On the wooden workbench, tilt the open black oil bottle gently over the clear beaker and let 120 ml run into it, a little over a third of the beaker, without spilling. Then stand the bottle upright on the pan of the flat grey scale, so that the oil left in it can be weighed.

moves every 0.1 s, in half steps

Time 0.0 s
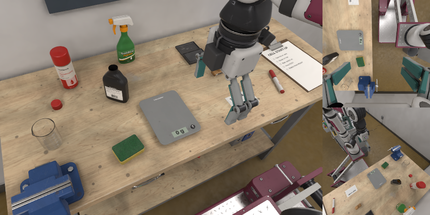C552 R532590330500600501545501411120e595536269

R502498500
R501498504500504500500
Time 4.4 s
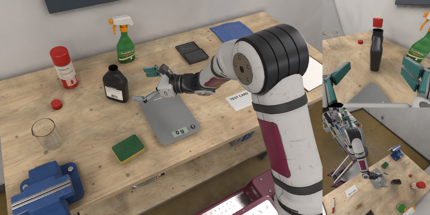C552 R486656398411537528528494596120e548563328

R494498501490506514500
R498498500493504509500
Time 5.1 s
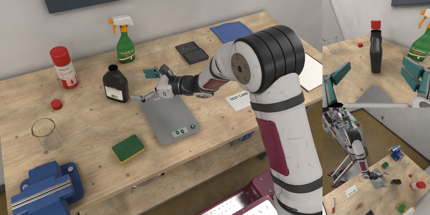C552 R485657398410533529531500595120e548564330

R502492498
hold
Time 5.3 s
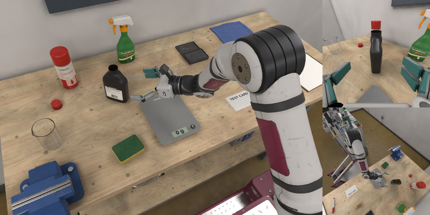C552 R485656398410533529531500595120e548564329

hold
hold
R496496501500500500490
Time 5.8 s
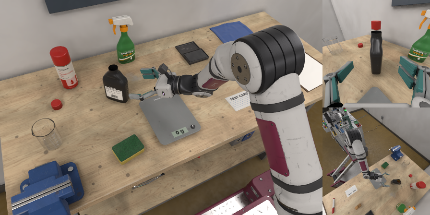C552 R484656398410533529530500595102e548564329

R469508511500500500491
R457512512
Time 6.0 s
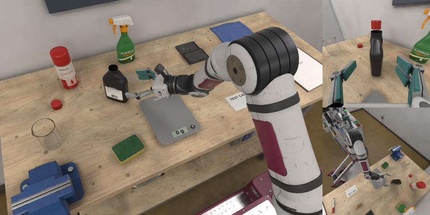C552 R480658399410533529530500595093e546566330

R448514516500500500492
R446518516
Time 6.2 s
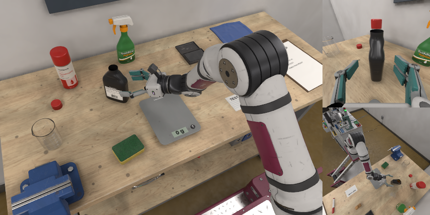C552 R474660401410534528530500595085e543569332

R448518516500500500491
R453516513
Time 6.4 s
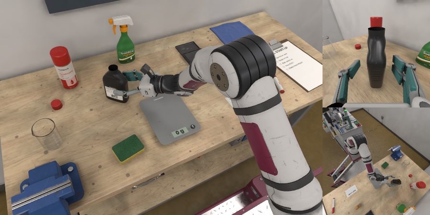C552 R468662403410534528530500595076e540573333

R465510511500502500492
R479504507
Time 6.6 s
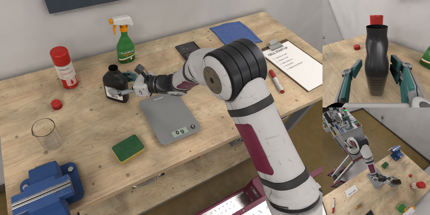C552 R464664405410534528530500595068e538575334

R488502504
hold
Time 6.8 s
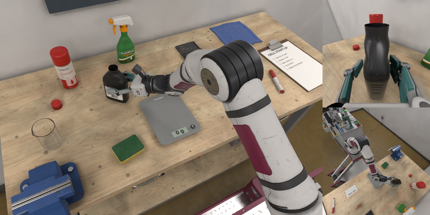C552 R462665405410534529530500595068e537576334

hold
R502496498502500500460
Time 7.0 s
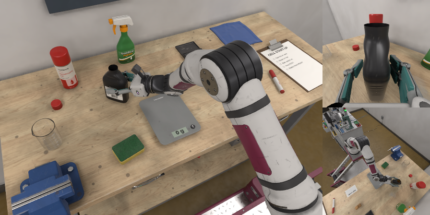C552 R462665405410534529531500595068e537576334

R502496498502500500460
R502496500500500502460
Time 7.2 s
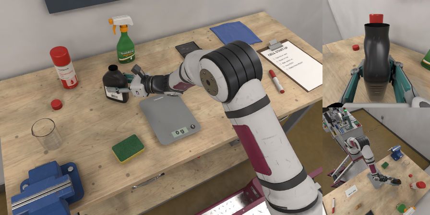C552 R462665405410534529530499595045e537576334

R502498500500500502490
R502498500500500500490
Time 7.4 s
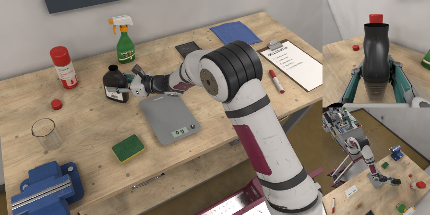C552 R462665405410533529530500595045e537576334

R502498500500500500490
hold
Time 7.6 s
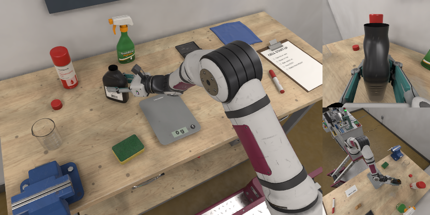C552 R462665405410534529530500595045e537576334

hold
hold
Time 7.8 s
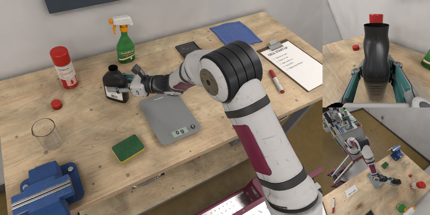C552 R462665405410534529530500595045e537576334

hold
R502494500
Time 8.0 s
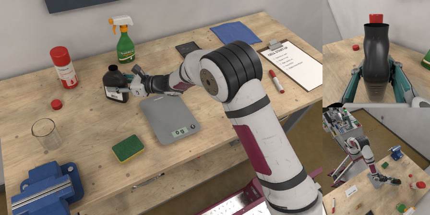C552 R462665405410534529530500595045e537576334

R502488498
R502472498
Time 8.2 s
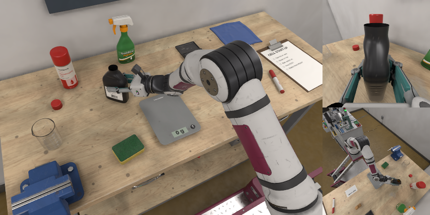C552 R462665405410534529530500595045e537576334

R500456498
R500454500
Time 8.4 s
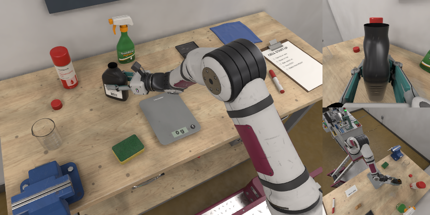C552 R462661405410534529530500595045e538574333

R502458500
R504466499
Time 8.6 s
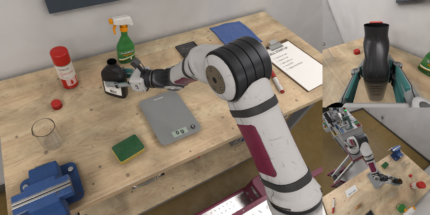C552 R462656405410534529530500595045e539571331

R504478499
R502486500
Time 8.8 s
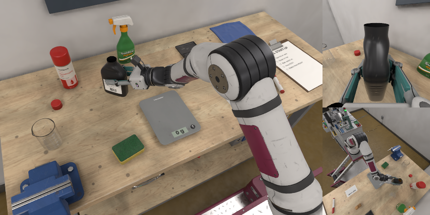C552 R462655405410534529530500595045e539570330

hold
hold
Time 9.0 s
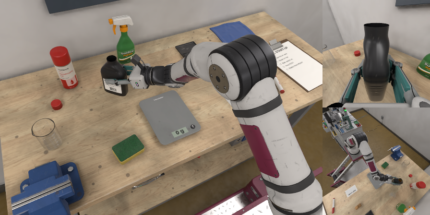C552 R462654405410534529530500595045e540570330

hold
R502488498500498498500
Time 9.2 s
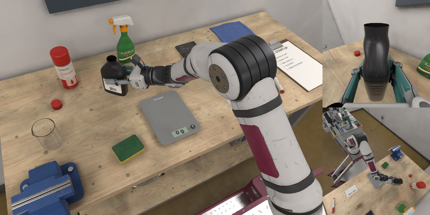C552 R462654405410533529530500595045e540570330

R498480498499498494500
R487472494496496488500
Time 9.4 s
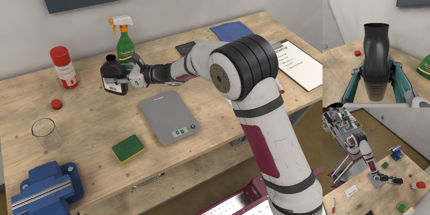C552 R461653405411536528530500596045e540569329

R476470485494494485500
R460468474495490479500
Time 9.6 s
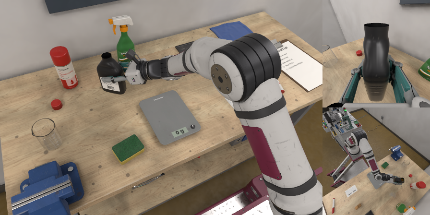C552 R459650404412541525527500596045e539567327

R445470460494486473500
R437474443493484469500
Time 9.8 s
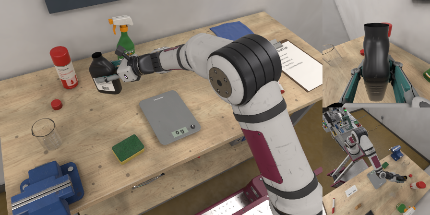C552 R452648400416551519522500598045e537566324

R439476428495482466500
R448482411495480464500
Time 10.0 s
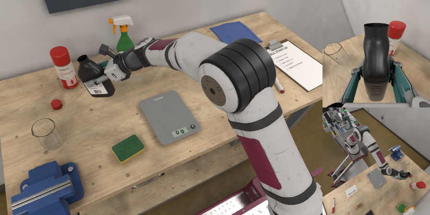C552 R447646394421559514517500599045e533565318

R461488401497478464500
R474496397497478466500
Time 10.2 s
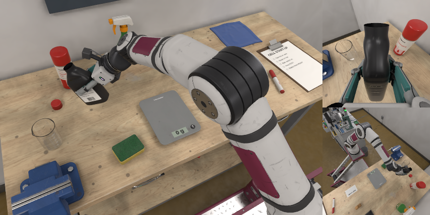C552 R441645381431573505507500600045e528564312

R485502397499480466500
R490506404499484468500
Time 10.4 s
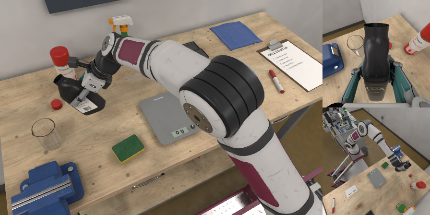C552 R439645370441581499499500600045e524564305

R492510416500486472500
R492516434500488476500
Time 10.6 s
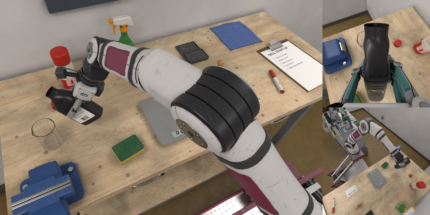C552 R437646363448586497495500600045e521564300

R491520453501492480500
R492516475500496486500
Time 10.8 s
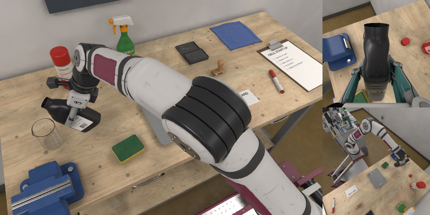C552 R436650356458591496491500600045e518566297

R496508488501498492500
R500500498499498496500
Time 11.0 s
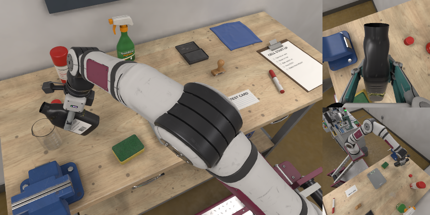C552 R435651354461592496490500599045e516567296

hold
R504494501500500500500
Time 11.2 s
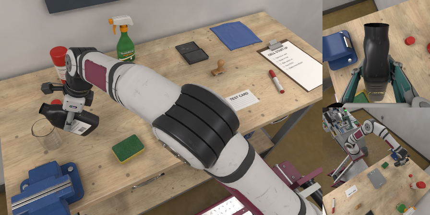C552 R435652354462592495489501599045e515568296

hold
hold
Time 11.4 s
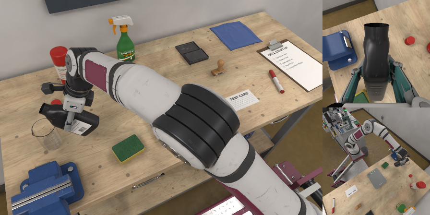C552 R435652354462592495489501599045e515568296

hold
hold
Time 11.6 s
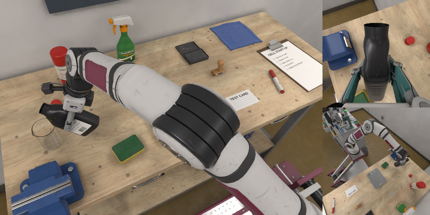C552 R435652354462592495489501599045e515568296

hold
hold
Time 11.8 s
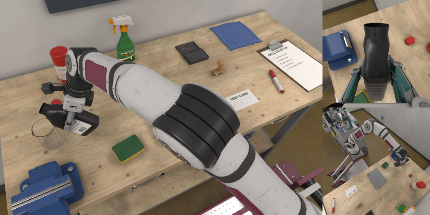C552 R435652354462592495489501599045e515568296

hold
hold
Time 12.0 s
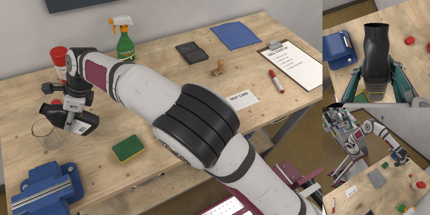C552 R435652354462592495489501599045e515568296

hold
R504494499500500498500
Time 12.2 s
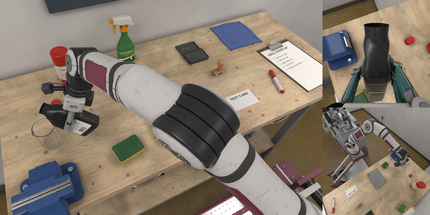C552 R435652354462592495489501599045e515568296

R506496501501500494500
R508498499502500490500
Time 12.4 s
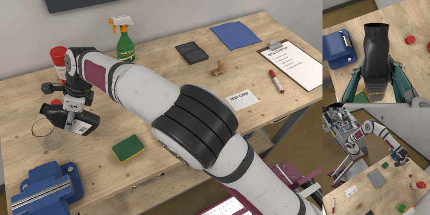C552 R435652354464593495490501599045e515569296

R510500497502500488500
R510502497502500484500
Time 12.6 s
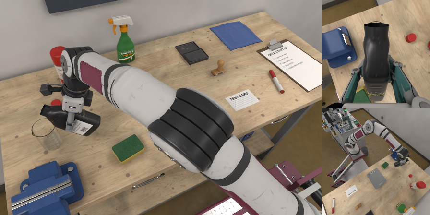C552 R436653354468595496490501599045e513570295

R510504497501500482500
R508504497501500482500
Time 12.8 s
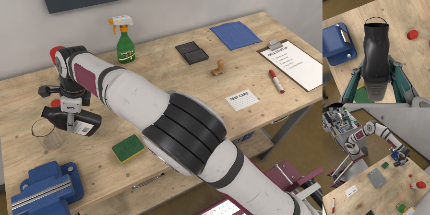C552 R437654354475597497490501599045e511572295

R508502499501500482500
R508500499501500482500
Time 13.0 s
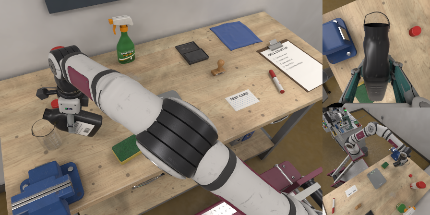C552 R437655354482598497490501599045e509575295

R506498497504500483500
R504496499502500486500
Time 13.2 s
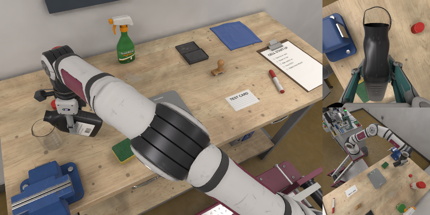C552 R438655354489599498490501599045e507578295

R504494499500500488500
R504494499500500490500
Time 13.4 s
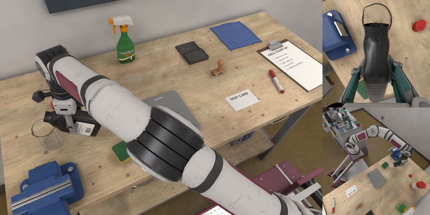C552 R438655354494600498490501600045e505581296

R504492499501498492500
R504494499501500494500
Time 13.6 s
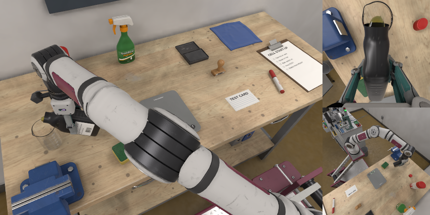C552 R438655354497600498489501599045e504582296

R504494499501500496500
R504492497501500496500
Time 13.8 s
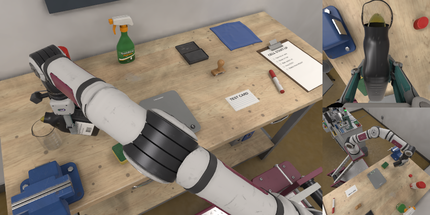C552 R438655354499600499490501599045e504583296

R504492499501500496500
R502494500499500496500
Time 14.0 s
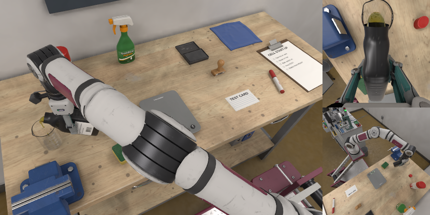C552 R438655354500600500490501599045e503584297

R504494499499500496500
R504492499501500496500
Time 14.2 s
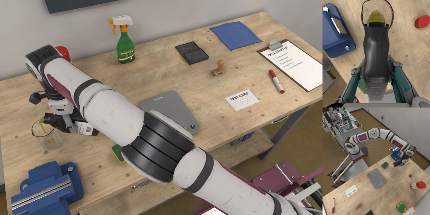C552 R438655354502600499490501599045e503585297

R504492499501500496500
R502494498499500496500
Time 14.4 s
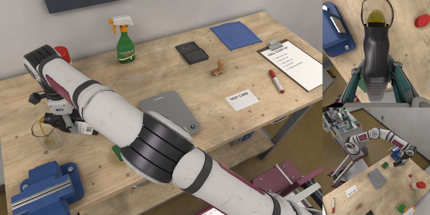C552 R438655354504600500490501599045e502586297

R502494500499500496500
R504492499499500496500
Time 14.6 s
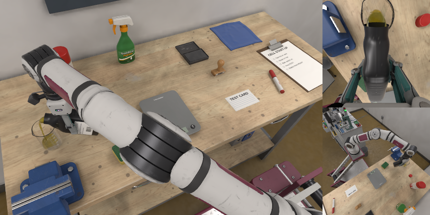C552 R438655354505600499490501599045e502587298

R504492499501500496500
hold
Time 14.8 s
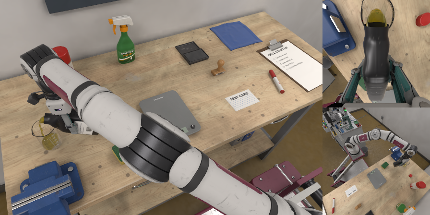C552 R438655354506600499490501599045e501588298

R504494497500500498500
R504492499499500496500
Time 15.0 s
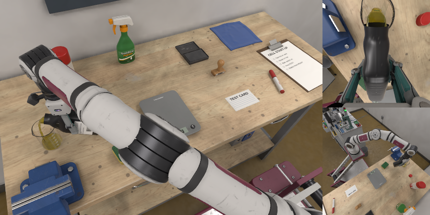C552 R439655354508600500490501599045e501588298

hold
hold
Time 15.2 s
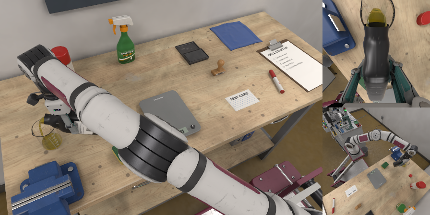C552 R439655354509600500490501599045e501590299

hold
hold
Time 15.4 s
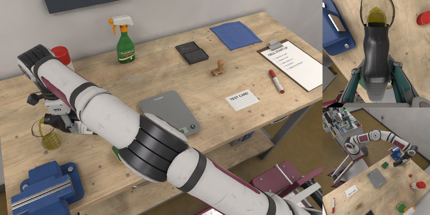C552 R439655354509600500490501599045e501590299

hold
hold
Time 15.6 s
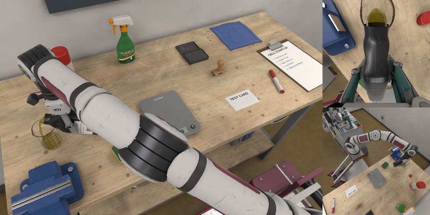C552 R439655354509600500490501599045e501590299

hold
hold
